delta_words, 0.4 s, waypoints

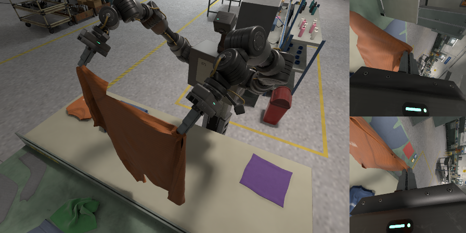R -364 388 663, -54 64 -54, -52 -76 -38, 3. L 29 387 325, -59 63 -50, -47 -77 -42, 2. Base. Camera 2016, 1 72 70, 100 -2 0

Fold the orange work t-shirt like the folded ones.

R right 0 tipaway 0 open 2 L right 1 tipaway 0 close 1 B500500500
